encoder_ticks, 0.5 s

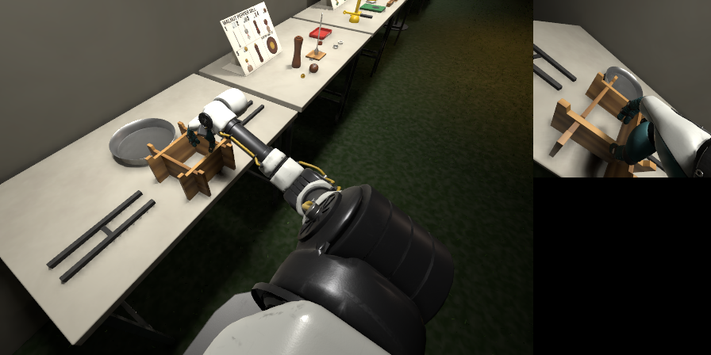R joints 21 37 90 43 -69 -6, 548 -431 159, 10 3 -99, 99 12 10, 44, tips 15 17 124, 24 77 125, 6 76 125, -10 40 66, -22 39 59. Torso joints 455. Base. Head -55 50. Camera 35 -69 702, 37 -52 -77, -82 -57 0
2288,2471,3075,2535,1266,1976,44,15,17,124,24,77,125,6,76,125,-10,40,66,-22,39,59,455,0,0,2048,1421,2618

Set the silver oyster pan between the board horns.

2309,2479,3086,2540,1237,1986,44,15,17,124,24,77,125,6,76,125,-10,41,66,-21,39,59,455,0,0,2048,1422,2618
